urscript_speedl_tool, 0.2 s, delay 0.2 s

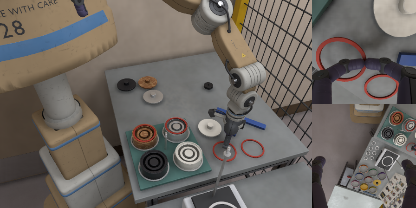R -179 154 342, 0 100 0, 78 0 63, 126, tips 0 -74 146, 0 74 147. L 252 714 541, 0 100 0, 43 0 90, 0, tips 0 9 130, 0 -7 130. Base. Camera 740, -1 69 72, 100 1 0

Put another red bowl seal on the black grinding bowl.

speedl(in_tool([0.000, 0.000, 0.000, 0.00, 0.00, 0.00]), a=5) # right
rq_move(0) # right
set_thumb([0.000, 0.000, 0.000]) # right
set_index([0.000, 0.000, 0.000]) # right
speedl(in_tool([0.001, 0.001, -0.019, 0.00, 0.00, 0.00]), a=5) # left
rq_move(255) # left
set_thumb([0.000, 0.000, 0.000]) # left
set_index([0.000, 0.000, 0.000]) # left
set_base([0.000, 0.000, 0.00])
